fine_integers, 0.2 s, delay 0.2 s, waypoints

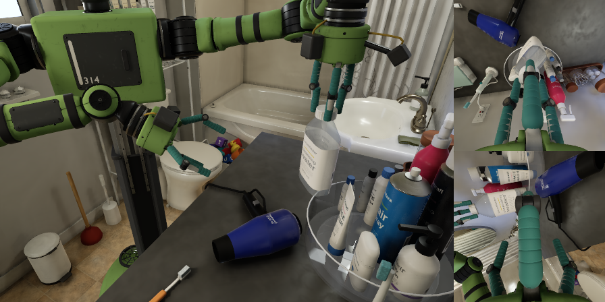R 419 198 206, 27 82 -50, 34 -57 -75, 102. L 469 410 305, 0 0 -100, -88 48 0, 37. Camera 896 98 515, -83 23 -52, 27 96 -1
41910,19817,20565,-21247,-2248,-5014,10195,46937,41030,30546,16086,-26963,30,3673

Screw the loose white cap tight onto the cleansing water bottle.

41885,19778,20588,-21206,-2222,-4938,10193,49243,46280,30268,10900,-29441,24,0
